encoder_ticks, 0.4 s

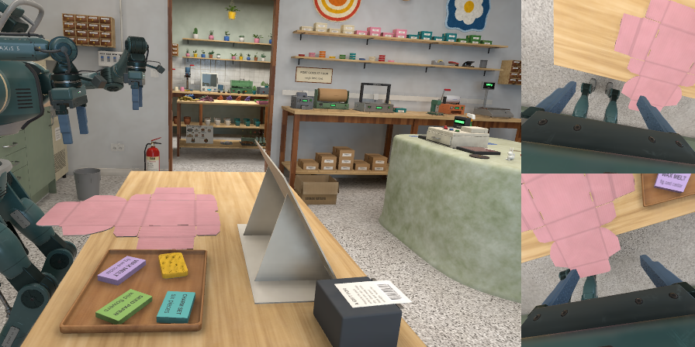R joints -3 108 12 107 111 -87 24, 379 -428 1072, 8 5 -100, -8 -100 -5, 110. L joints 95 6 -66 72 87 -115 67, 485 2 1114, 0 0 -100, 0 -100 0, 110. Torso joints 386. Base. Camera 654 -1499 1244, 19 95 -24, 98 -19 5
2014,3275,2181,3267,3307,1053,2327,110,3128,2116,1302,2869,3038,737,2806,110,386,0,0,2048

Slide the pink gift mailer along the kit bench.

2141,3140,2054,3196,3206,1109,2339,110,3128,2116,1301,2869,3038,737,2805,110,386,0,0,2048
